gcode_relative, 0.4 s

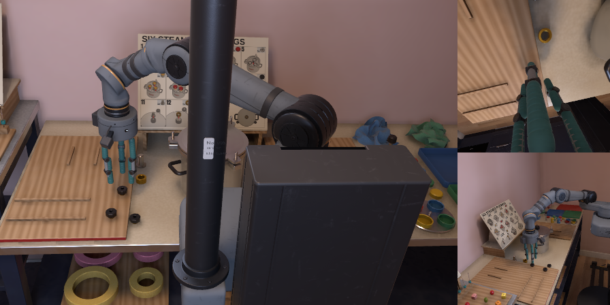R 506 349 77, 0 0 -100, 49 -87 0, 48. Base. Camera -600 219 864, 83 -12 -54, -11 -99 7

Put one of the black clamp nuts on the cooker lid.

G91 G1 X-0.2 Y-0.1 Z-3.7
